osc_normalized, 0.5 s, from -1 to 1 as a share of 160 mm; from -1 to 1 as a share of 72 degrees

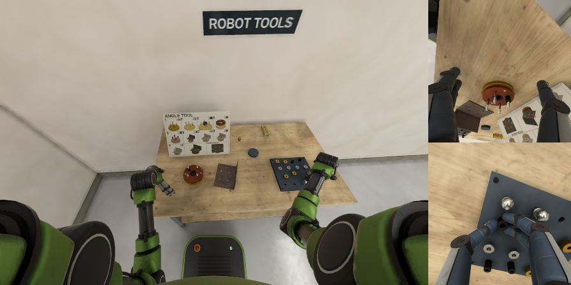R 491 -592 36, 0 0 -100, -47 88 0, 7, tips 0 -11 145, 12 14 147, -12 14 146. L 427 261 98, 13 -22 -97, 86 50 0, 126, tips 0 75 145, 12 -74 147, -12 -74 147. Base. Head 0 52. Camera 108 -1 846, 62 0 -78, 0 -100 0

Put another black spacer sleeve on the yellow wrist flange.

[0.017, 0.123, 0.314, 0.000, 0.000, 0.000, 1.00, 0.000, 0.000, 0.000, 0.000, 0.000, 0.000, 0.000, 0.000, 0.000, 0.000, 0.000, 0.000, 0.000, 0.000, 0.000, -1.00, 0.000, 0.000, 0.000, 0.000, 0.000, 0.000, 0.000, 0.000, 0.000, 0.000, 0.000, 0.000, 0.000, 0.000]
